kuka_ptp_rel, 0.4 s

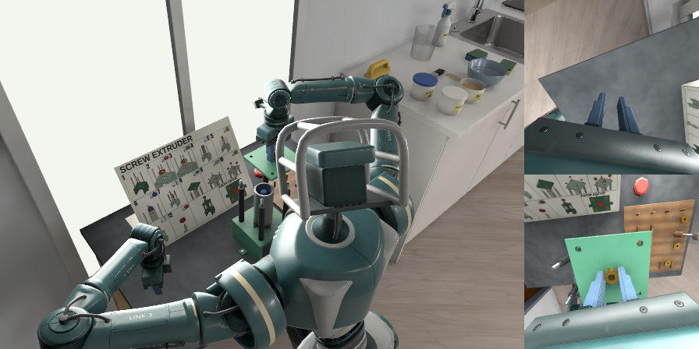R joints 131 43 -105 109 122 -94 55, 388 -168 294, 0 -1 -100, 13 -99 1, 24. L joints 114 67 -123 128 -90 75 115, 352 271 84, 1 -1 -100, 84 -54 1, 22. Torso joints 356. Base. Camera -301 483 1090, 55 -49 -68, -65 -76 2

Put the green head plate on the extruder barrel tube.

R: PTP_REL {A1 -0.22, A2 -2.94, A3 1.23, A4 2.07, A5 1.14, A6 1.93, A7 4.64}
R: GRIP(1.1)
